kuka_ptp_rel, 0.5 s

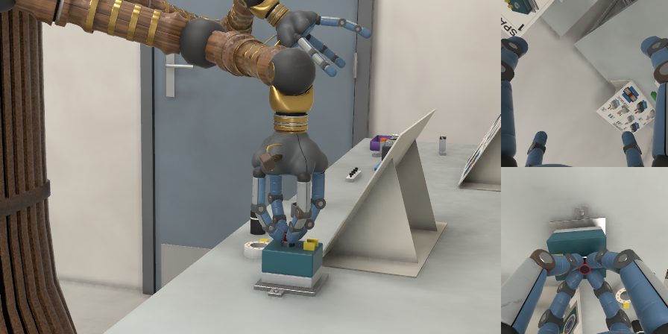R joints -28 75 90 82 105 88 -3, 756 -390 946, 0 0 -100, -62 78 0, 13, tips 0 -16 178, 17 0 178, 0 17 178, -16 0 178. L joints 67 71 -81 135 -144 88 -119, 707 302 1188, 77 7 -64, -64 -3 -77, 195, tips 0 110 179, 110 0 179, 0 -110 179, -110 0 179. Torso joints 399. Camera 1080 -1786 1341, -27 94 -19, 96 28 2

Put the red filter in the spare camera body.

R: PTP_REL {A1 0.18, A2 -0.24, A3 0.21, A4 -0.35, A5 0.19, A6 -0.31, A7 0.10}
R: GRIP(0.3)
R: SET_thumb({thumb_x 0.0, thumb_y -8.7, thumb_z 4.4})
R: SET_index({index_x 10.9, index_y -0.1, index_z 5.8})
R: SET_middle({middle_x -1.6, middle_y 12.8, middle_z 7.3})
R: SET_ring({ring_x -9.1, ring_y 0.0, ring_z 4.7})
L: PTP_REL {A1 -0.05, A2 0.01, A3 0.00, A4 -0.06, A5 0.00, A6 -0.01, A7 -0.01}
